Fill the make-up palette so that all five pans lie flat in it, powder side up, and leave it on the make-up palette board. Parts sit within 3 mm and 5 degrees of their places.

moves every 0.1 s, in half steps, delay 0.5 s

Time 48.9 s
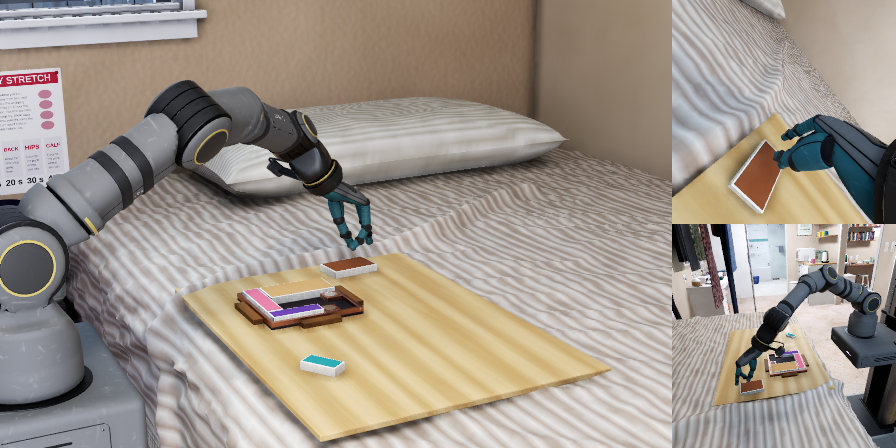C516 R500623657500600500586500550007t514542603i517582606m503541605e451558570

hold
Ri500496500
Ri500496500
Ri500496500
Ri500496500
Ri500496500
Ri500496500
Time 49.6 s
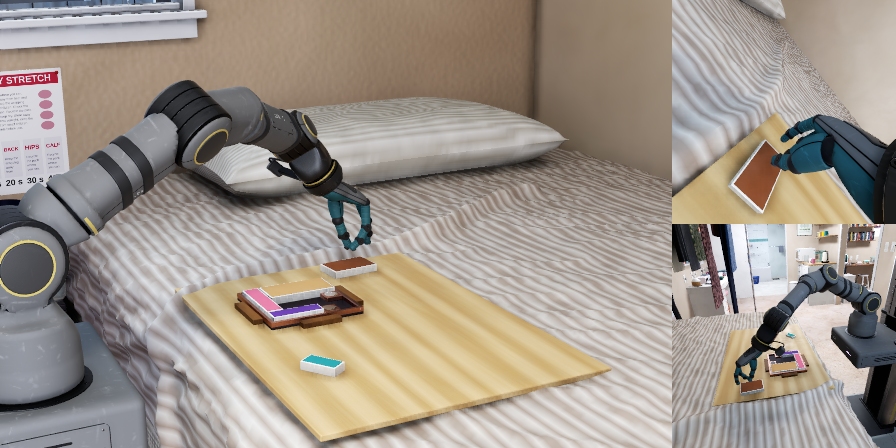C516 R500623657500600500586500550008t514538604i517576606m503541605e451558570

Ri500496500
Ri500496500
Rt499498500i501493500m500502500
Rt499486500i500487500m500511500
R501500497t500483500i500495500m499521502
R502504496t500477500i500504500m500521500
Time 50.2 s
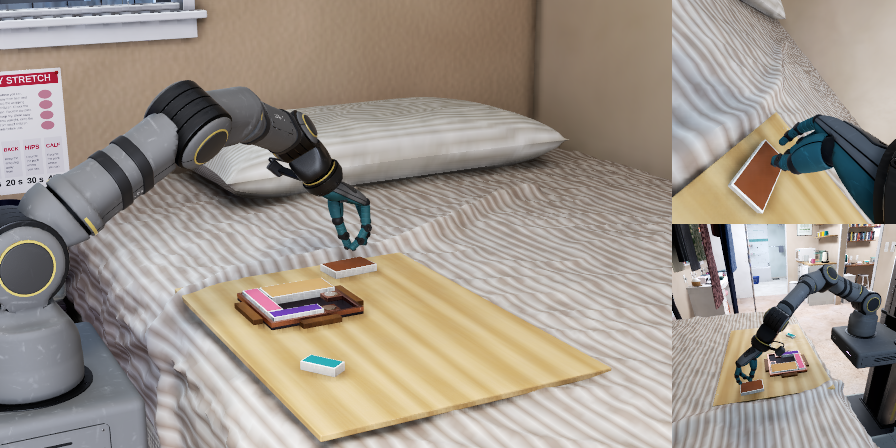C516 R500623657500600500586500550005t514538604i517569606m503541605e451558570

R501508494500502500500t500478500i500513500m500520500
R501510494t499479500i500517500m501518499
R501508494t500480500i500518500m500519500
R501506494500502500500t500481499i500517499m500519499
R501504494t500484498i500514498m500516499
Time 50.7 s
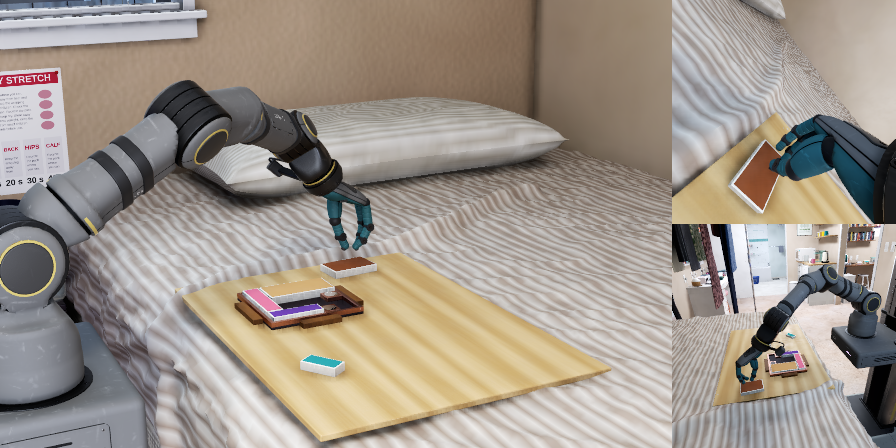C516 R500623657500600500586500551018t513526604i517559606m503555606e451557570

hold
hold
hold
hold
hold
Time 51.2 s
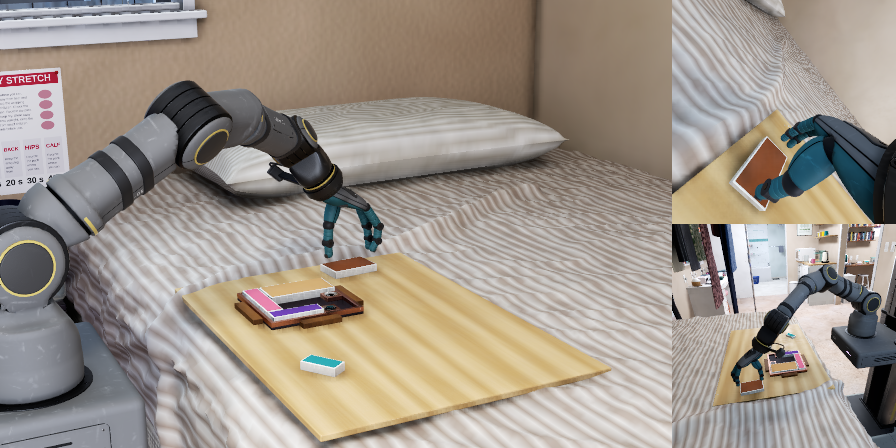C516 R501625656500600500587500550071t513498605i518582606m503581606e451558570

R500506500
R500514500e507510500
R500524500
R499530498
R499526498
R499516498
hold
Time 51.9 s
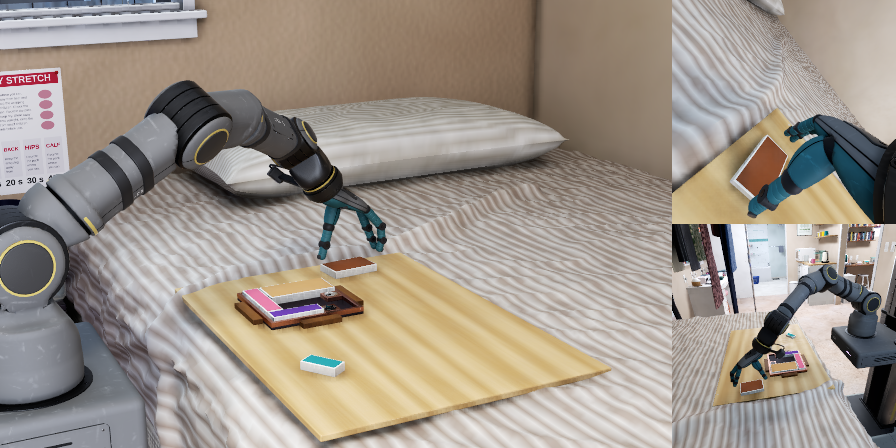C516 R500626656500600500587500549081t512488603i518590604m503591605e451558570

hold
hold
Rt500505501i500495501m500494500
hold
Rt500504501
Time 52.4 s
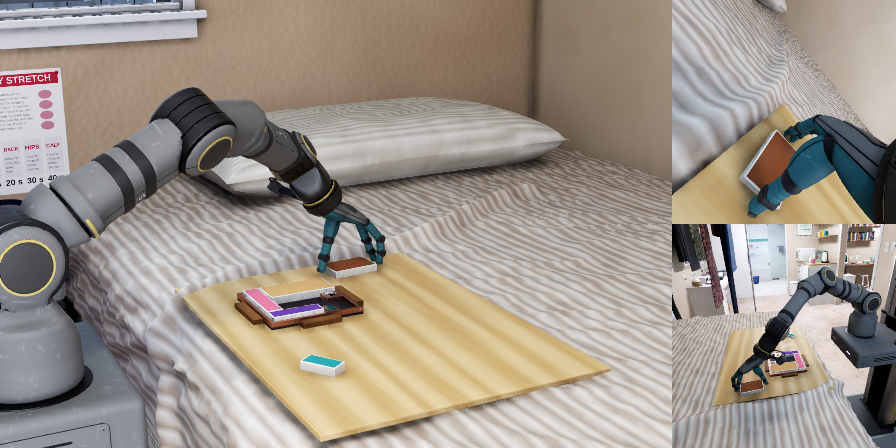C516 R500631656500600500587500549081t512488603i518590604m503591605e452560571

Rt500504501i500498500m500499500
Rt500508502i500495501m500498501
Rt500512502i500493502m500497501
Rt500511501
Rt500512501i500492501m500497500
hold
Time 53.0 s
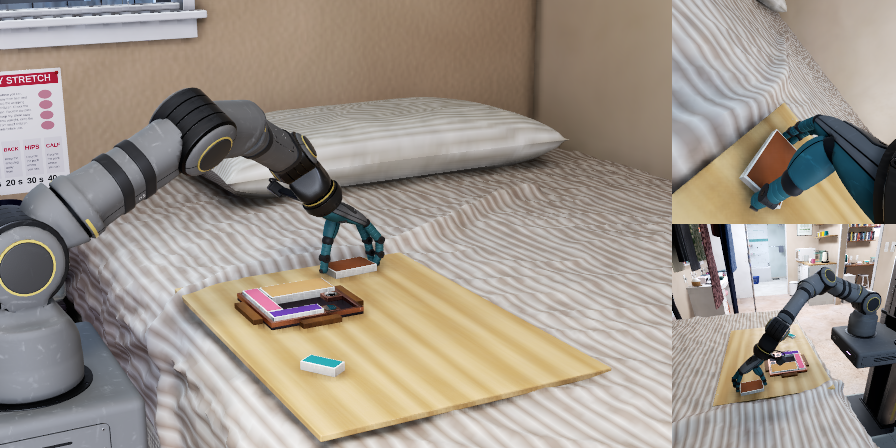C516 R500631656500600500587500549079t513493604i518585605m503585605e452560571

Rt501510501m500497500
R502496499
R502490499
R501476497
R501460497
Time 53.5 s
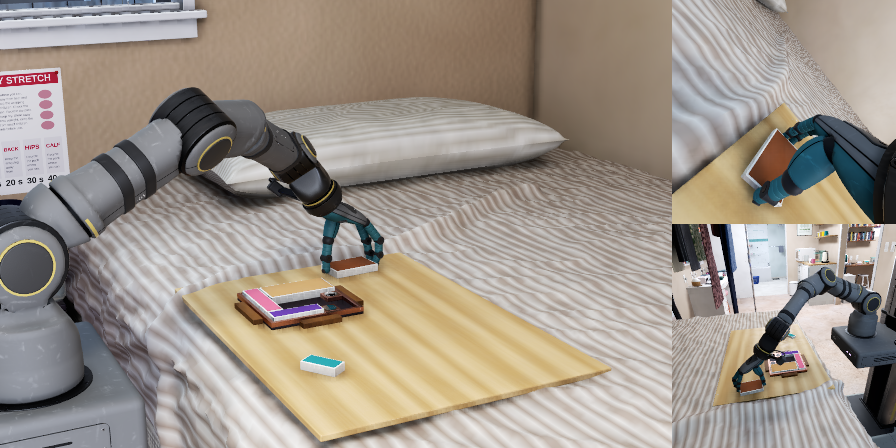C516 R500631656500600500587500549073t512497605i518583605m503584606e452560571

R501456497
R502464499
R500478500
hold
hold
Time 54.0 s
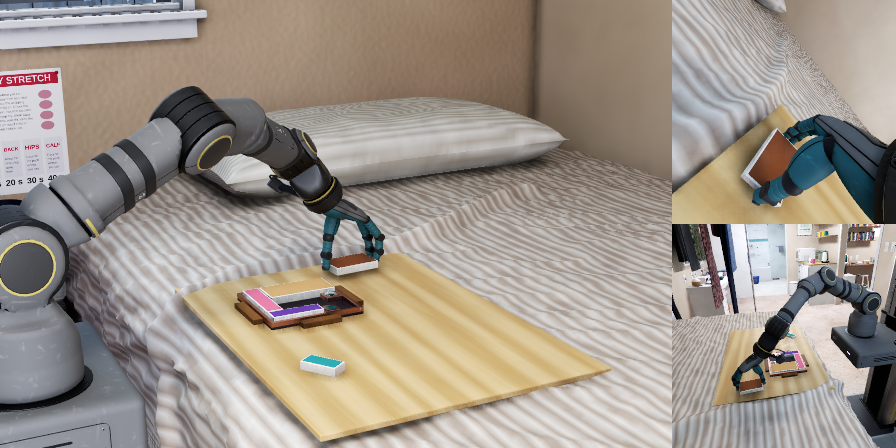C516 R500628656500600500587500549073t513497605i518583605m503584605e452559570

hold
R499498491
R497498481
R486500452500502500500
R472502423500504500500
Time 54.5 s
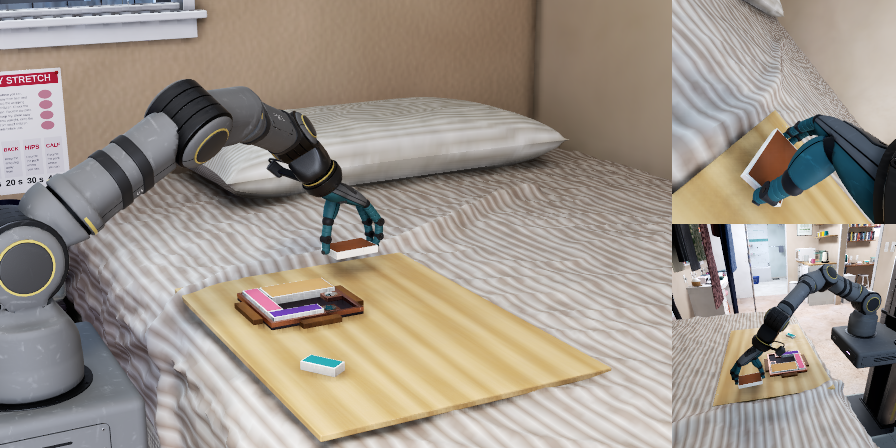C516 R500623656500600500587500549073t513497605i518583605m503584605e451557570

R459500388500506500500
R449498366500508500500e454410413
R446498357498508501500
R444498362498508501500
R450502382498508501500
R459506403
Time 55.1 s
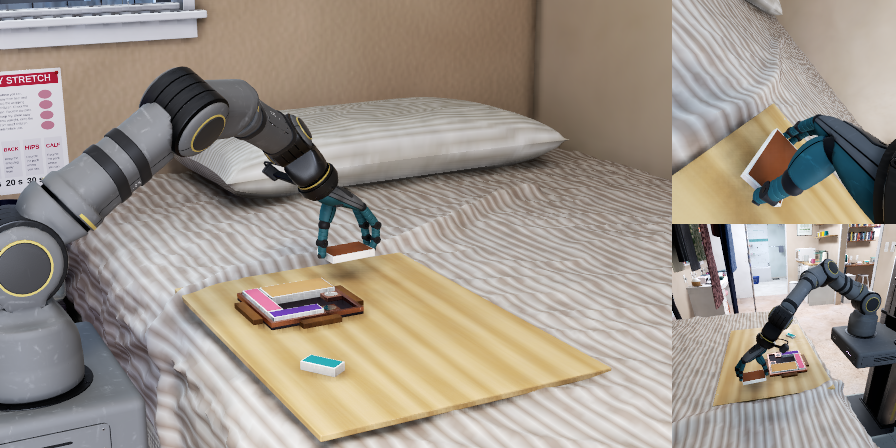C516 R498623649500600500588500548073t513497605i518583605m503584605e450551564

R472510435497504502500
R485512462
R492510484498502501500
hold
R499502498
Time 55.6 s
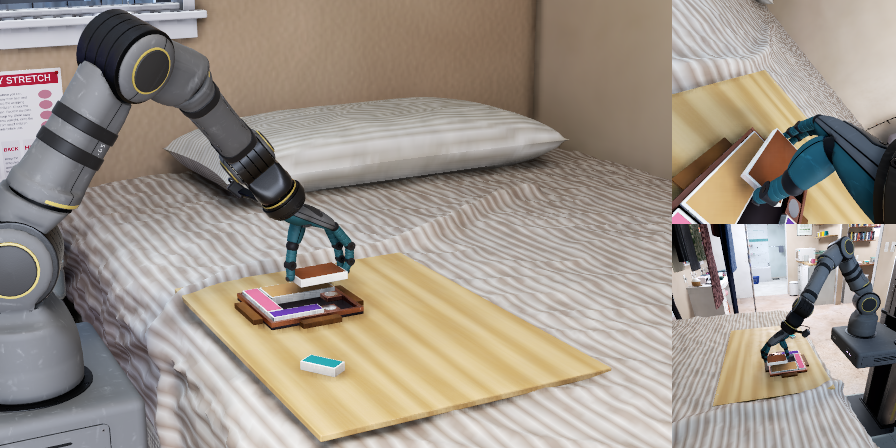C516 R486623618501600500590499543073t513497605i518583605m503583605e432531546

hold
hold
hold
hold
R502502499497500507500
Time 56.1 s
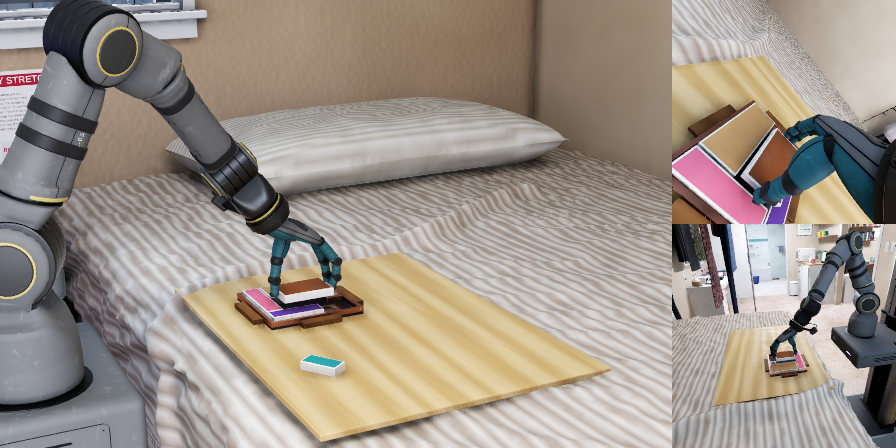C516 R482625611501600499591500541073t513497605i518583605m503583605e429529545

R503506501495500510500
R503508501
R501510502
R500510500
R500510500
hold
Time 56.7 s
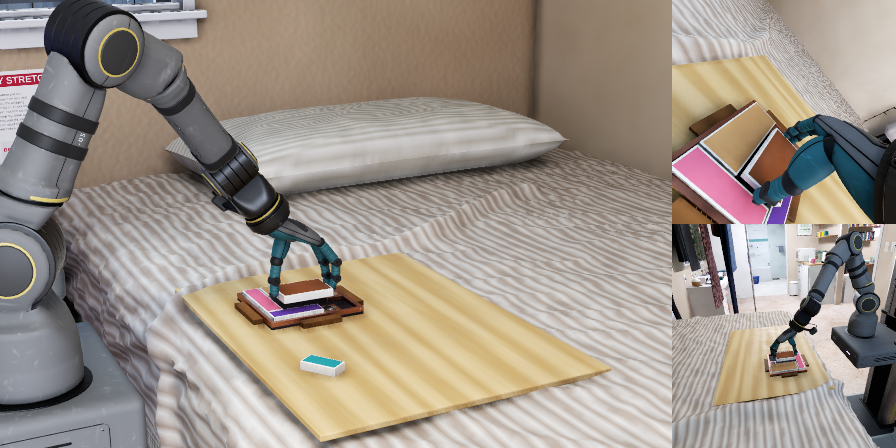C516 R482625611499600498591502541073t513497605i518583605m503583605e430529545

R499504498t500508501i499495501m500498500
Rt500503500i500498500m500499500
Rt500499500i500501500m500501500
Rt500499500i500501500m500502500
Rt500498500i500502500m500502500
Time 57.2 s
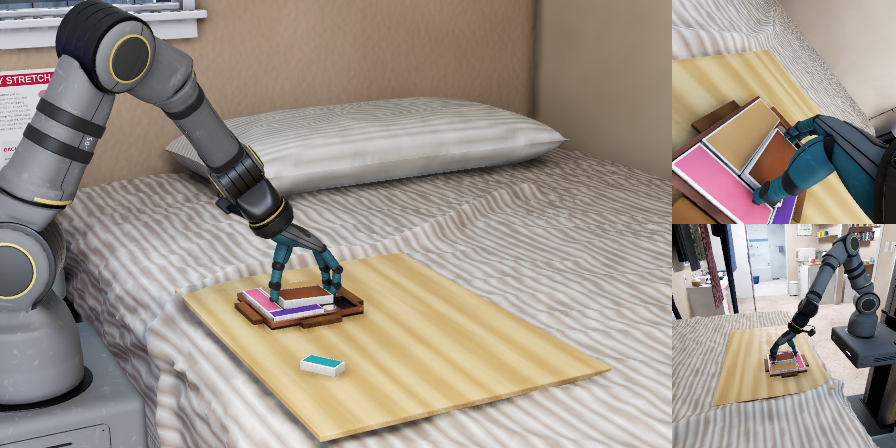C516 R482628612496600497591505541073t513497605i518583605m503583605e433531546

Rt500498500i500502500m500503500
Rt500497500i500502500m500502500
Rm500501500
hold
Rt500499500
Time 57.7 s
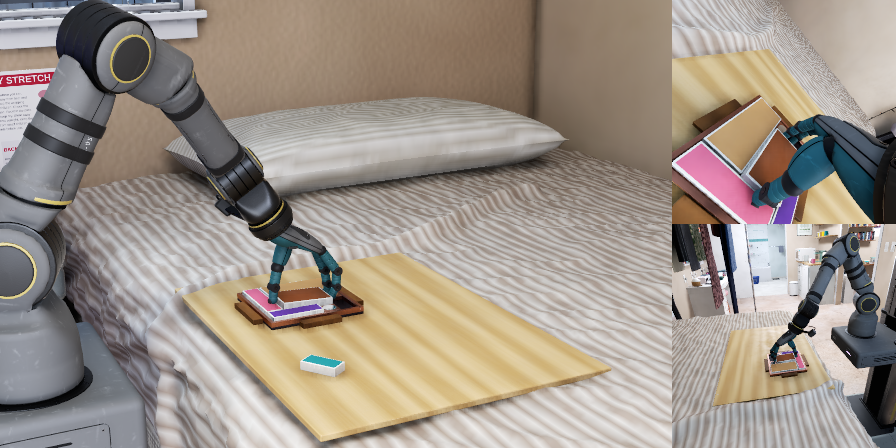C516 R482628612496600497591505541077t513495604i518585605m503585605e433531546

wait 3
R500494500
R499486498
R500476493500504500500
R503468482500510500500t500502501i500497501m500498500
R510472453499524498500t500508501i500495501m500496500
R517478423499538498500t500505501i500495500m500496500
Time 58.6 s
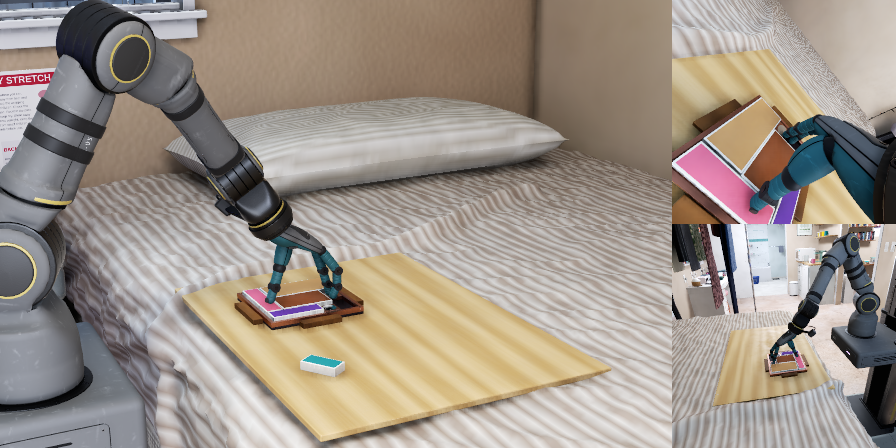C516 R482628612496600497591505541081t512491604i518587605m503587606e433531546

R524488389500554496500t500504500m500496500
R527494368500566496500t500503499i500498499m500496499
R528496358500572496500i500497500m500495500
R527498357501572497500t500499500i500499500m500499500
R522502360501570497500t500505500i500495500m500497500
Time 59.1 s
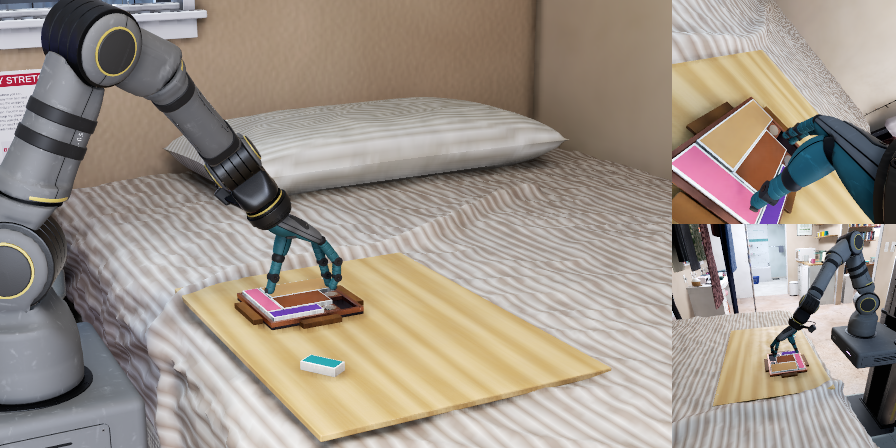C516 R483623607496600497594504533075t513496605i518583606m503584605e426527544

R518508365501566497500t500501500i500499500
R515514386501558497500m500498500
R513516409499546498500i500501500
R508512442499528498500
R504508466499516498500
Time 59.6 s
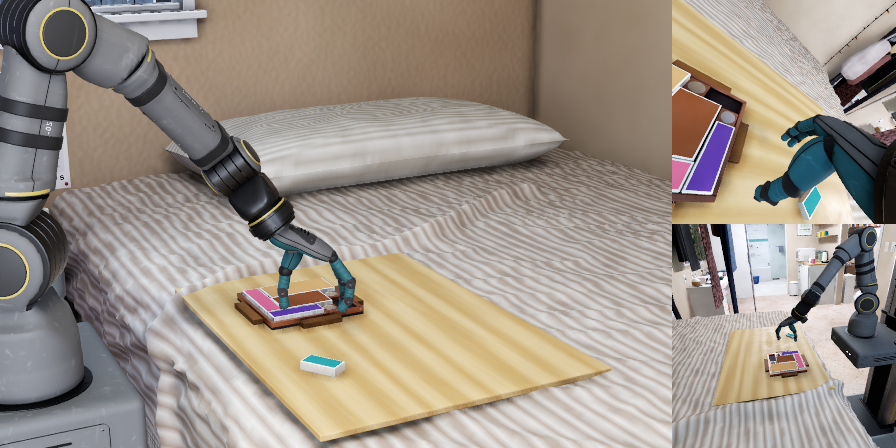C516 R488622578498600499599502484068t513499604i518579605m503579605e416524541

R503504486
hold
hold
hold
hold
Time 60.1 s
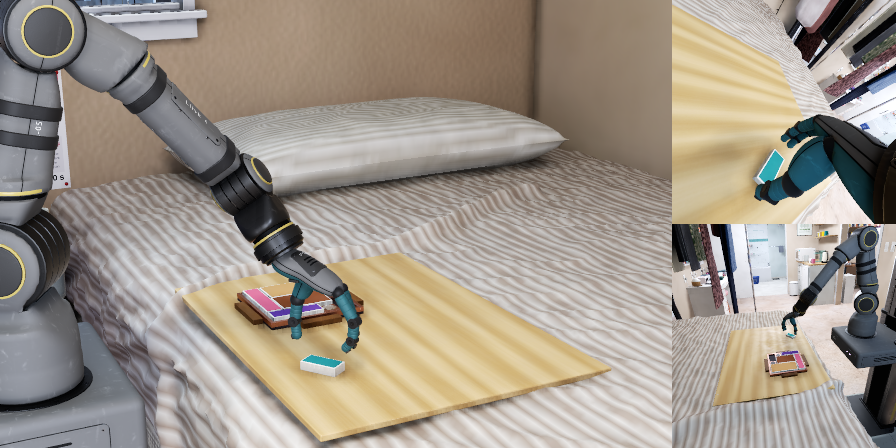C516 R491624557500600500586500450064t513501604i518578605m503577605e416524540

hold
R498508501
R498518504
R498528504
R501530502
R500524500
R500514500
